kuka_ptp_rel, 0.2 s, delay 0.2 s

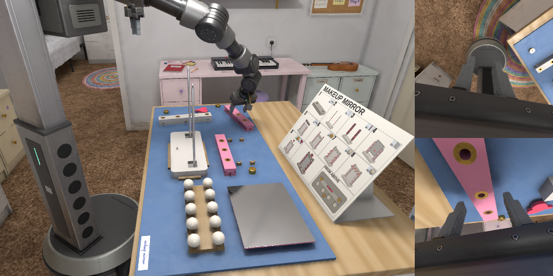R joints 54 57 -106 49 -20 35 48, 502 -561 858, 31 40 -86, -79 62 0, 63. L joints 116 2 -120 102 -56 20 -4, 486 39 1168, 0 0 -100, -22 -98 0, 30. Torso joints 920. Base. Camera -623 -1090 1386, 74 46 -48, 53 -85 0

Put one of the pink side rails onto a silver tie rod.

R: PTP_REL {A1 -1.11, A2 -1.65, A3 0.00, A4 -3.22, A5 0.62, A6 1.51, A7 -0.05}
R: GRIP(16.1)
L: PTP_REL {A1 -0.01, A2 -0.02, A3 -0.01, A4 -0.06, A5 0.00, A6 0.03, A7 -0.03}
